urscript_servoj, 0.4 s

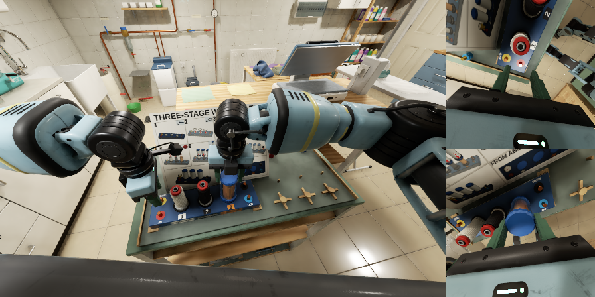R joints 110 15 -92 103 -88 88 84, 410 -1 1010, 0 0 -100, 7 -100 0, 55. L joints 115 52 -96 133 93 -87 13, 343 197 1015, 0 0 -100, -93 -37 0, 42. Torso joints 472. Base. Head 3 45. Camera 150 4 1394, 71 4 -71, 5 -100 0
servoj([1.9274, 0.2542, -1.6050, 1.7912, -1.5359, 1.5380, 1.4702]) # right
rq_move(128) # right
servoj([2.0099, 0.9078, -1.6750, 2.3292, 1.6254, -1.5138, 0.2209]) # left
rq_move(158) # left
set_torso([0.472])
set_base([0.000, 0.000, 0.0000])
set_head([0.0524, 0.7844])

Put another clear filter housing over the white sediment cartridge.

servoj([1.9316, 0.2543, -1.6007, 1.7911, -1.5307, 1.5422, 1.4553]) # right
rq_move(101) # right
